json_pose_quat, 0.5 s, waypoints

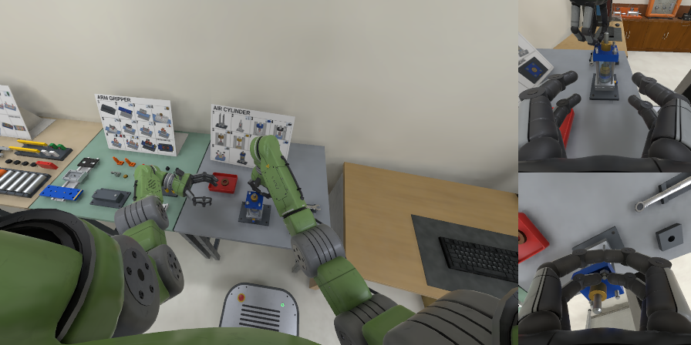R 499 49 152, 0 0 -100, -43 -90 0, 0, tips 19 -5 128, 18 5 129, -18 11 131, -18 -12 131. L 461 259 160, 0 -97 -26, -100 0 0, 72, tips 18 44 147, 18 -44 147, -18 -43 147, -18 44 146. Base. Camera 106 13 826, 58 8 -81, 14 -99 0
{"right": {"position": [0.499, 0.049, 0.152], "rotation": [0.002, 0.975, -0.220, 0.000], "gripper": 0.000, "thumb": [0.019, -0.005, 0.128], "index": [0.018, 0.005, 0.129], "middle": [-0.018, 0.011, 0.131], "ring": [-0.018, -0.012, 0.131]}, "left": {"position": [0.461, 0.259, 0.160], "rotation": [0.431, 0.560, -0.560, 0.431], "gripper": 0.072, "thumb": [0.018, 0.044, 0.147], "index": [0.018, -0.044, 0.147], "middle": [-0.018, -0.043, 0.147], "ring": [-0.018, 0.044, 0.146]}, "base": [0.000, 0.000, 0.000]}

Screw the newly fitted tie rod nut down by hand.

{"right": {"position": [0.488, 0.040, 0.152], "rotation": [0.001, 0.801, -0.598, -0.001], "thumb": [0.019, 0.011, 0.115], "index": [0.018, -0.022, 0.105], "middle": [-0.018, -0.021, 0.104], "ring": [-0.018, 0.019, 0.105]}, "left": {"rotation": [0.427, 0.565, -0.563, 0.427], "gripper": 0.073, "middle": [-0.018, -0.044, 0.147], "ring": [-0.018, 0.044, 0.147]}}
